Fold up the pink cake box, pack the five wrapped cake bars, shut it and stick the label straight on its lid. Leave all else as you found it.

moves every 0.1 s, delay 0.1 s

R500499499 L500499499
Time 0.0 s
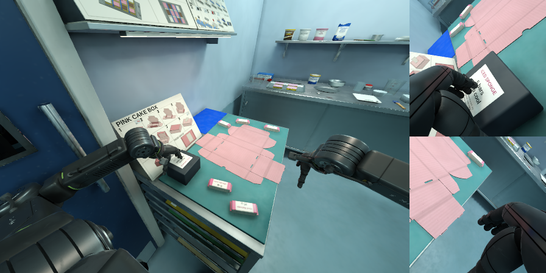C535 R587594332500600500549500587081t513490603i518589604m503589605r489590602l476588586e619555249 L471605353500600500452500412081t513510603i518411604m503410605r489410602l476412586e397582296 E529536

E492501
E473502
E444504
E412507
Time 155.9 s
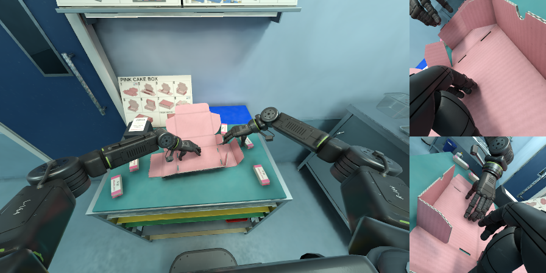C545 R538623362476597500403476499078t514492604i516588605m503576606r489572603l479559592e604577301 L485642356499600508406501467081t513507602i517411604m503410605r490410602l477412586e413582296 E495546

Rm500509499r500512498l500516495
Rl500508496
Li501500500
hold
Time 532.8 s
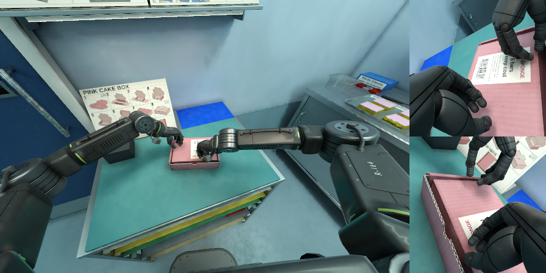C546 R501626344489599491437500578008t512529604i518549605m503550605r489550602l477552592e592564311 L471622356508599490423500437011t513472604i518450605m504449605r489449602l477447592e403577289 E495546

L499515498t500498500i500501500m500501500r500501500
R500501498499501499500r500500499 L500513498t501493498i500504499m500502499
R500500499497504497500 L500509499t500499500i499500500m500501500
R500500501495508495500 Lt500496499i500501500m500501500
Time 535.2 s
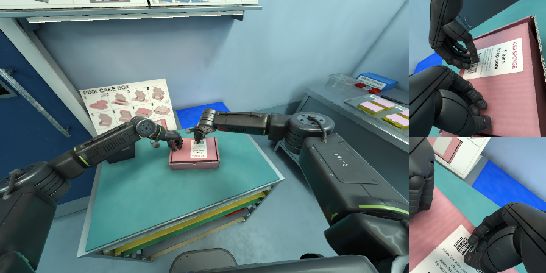C546 R494626369491599487474511596009t512529604i518551605m503549604r489550602l477552592e571564319 L471626357508599491421500438007t512471604i517450606m504451605r490450602l477448592e403579289 E495546

R486504486
R492505479m500508504 Lm500495503
R496505471i500500501e507500499 Lm499494503
R499505467i500497500m501505504
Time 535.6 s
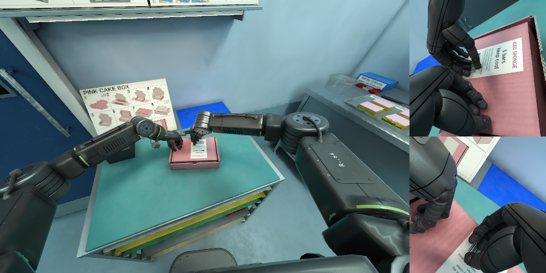C546 R490625366491599488474510596012t512529604i518553606m503553605r489552603l477552592e569564319 L471626357508599491421501438007t512471604i517450606m504451604r490450602l477448592e404579289 E495546

R501506465m501505504r500498499
R502506464m501503503 Lm500494504
R502507464i500499499m500501502
R502507465m500500502
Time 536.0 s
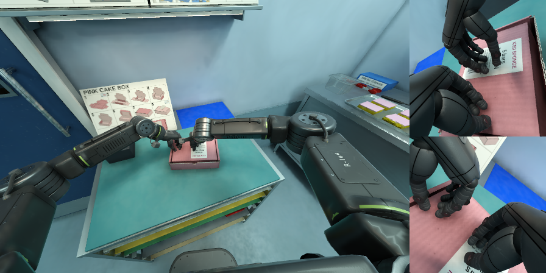C546 R491625355491599489474509596011t512529604i518550606m504556607r489550602l477552592e573563319 L471626357508599491421501438008t512471604i517450606m504451605r490450602l477448592e403579289 E495546

R502506469495499499500m499499502
R501505473493499498500m499498501
R501505482m499498501 Lm499493503
R501505489495500499500m500498501
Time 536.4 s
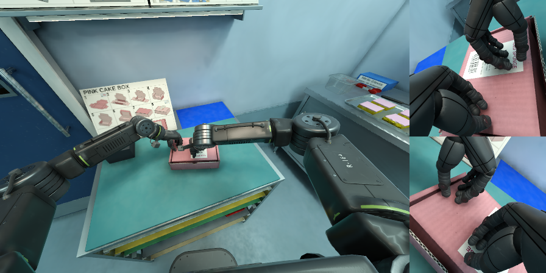C546 R491625347492599485474512596010t512529604i518550605m503552607r489550602l477552592e574564318 L471626357508599491421501438007t512471604i517450606m504451605r490450602l477448592e403579289 E495546

R501504494m500499501
hold
Rm500502501
Rm500503501
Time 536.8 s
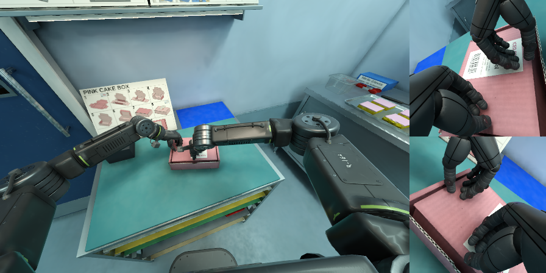C546 R491626345492598482474515595008t512529604i518550605m503548606r489550602l477552592e574564318 L471626357508599491421501438007t512471604i517450606m503451605r490450602l477448592e403579289 E495546

R502499498t500497500i500503500m500506501r500503500l500502500 L499500498t500503500i500498500m499490504r500498500l500498500
R509480497500498501500t500492500i500508500m500512500r500508500l500508500e514486498 L493481494499498500500t500508500i500492500m500483503r500492500l500493500
R521460496500495503500t500487500i500513500m500519500r501509500l500512500e529475494 L485461488498497499500t500513500i500487500m500480502r500488500l501491500
R540453492501491505500t500483500i500517500m500517499r501512500l500513500 L471452477497494497500t500516500i500483500m500477499r500484500l499484500
R558459487501487507500t500482500i500518500m500516499r500514500l500517499 L458455465495491495500t500518500i500482500m500486498r500483500l500484500
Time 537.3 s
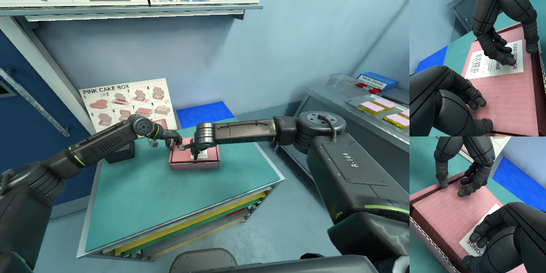C546 R495619344491598482472515595030t512519604i518560605m503563606r490558602l477562592e582559315 L468620354509599490423500437030t512480605i517441606m503434607r490441602l477440592e399575285 E495546

R571469484501484508500m500509499r500513500 L448465456494489494500m500494498r500487500
R577477484501483509500r500510500 L442472453493488494500m500500499l501495499
R580482484501482509500m500501500 L439477452493488493500l500497499e459477437
R580484485502482509500 L439480453493488493500m500501500e465474436
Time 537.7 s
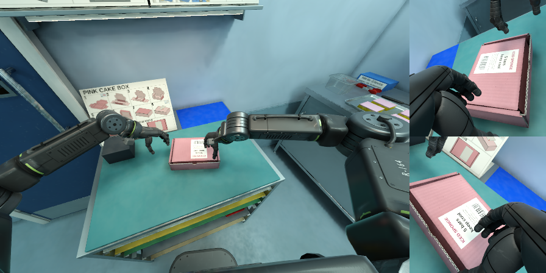C546 R516610340486597482456510589058t512504604i518575605m503575605r490573602l477576591e607556301 L452609342516598486430501428057t512495605i517426606m503424605r490425602l477426592e384569268 E495546

R581484485502482509500 L447483458493490494500
R579484485502482509500 L458486466494492496500
R569486487502484508500 L473491478496495497500
R555489490501488507500
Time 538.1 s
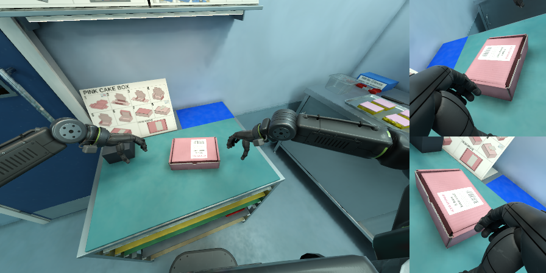C546 R541605336481596480439504579059t512504604i518575605m503575605r490575602l477576591e625555280 L436604330524596483439501421058t512496605i517425606m503425605r490425602l476424591e377562253 E495546

R535493494501492505500
hold
hold
hold
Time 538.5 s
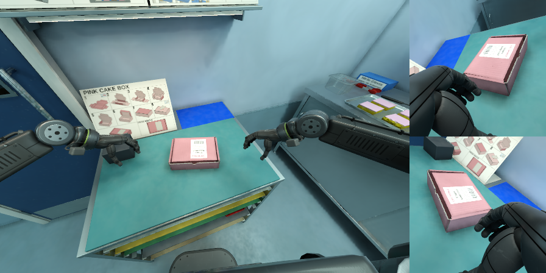C546 R551603334477595479432500573059t512504604i518575605m503575605r490575602l477576591e628555272 L434603328525595482440500420058t512496605i517425606m503425605r490425602l476424591e377562251 E495546

hold
hold
hold
hold
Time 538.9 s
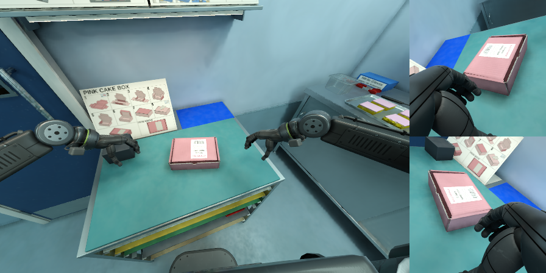C546 R552603334477595479432500573059t512504604i518575605m503575605r490575602l477576591e628555272 L434603328525595482440500420058t512496605i517425606m503425605r490425602l476424591e377562251 E495546

hold
hold
hold
hold
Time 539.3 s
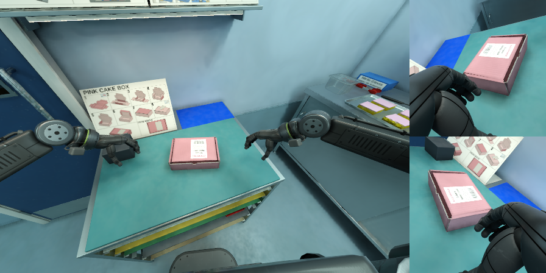C546 R552603334477595479432500573059t512504604i518575605m503575605r490575602l477576591e628555272 L434603328525595481440500420058t512496605i517425606m503425605r490425602l476424591e377562251 E495546

done
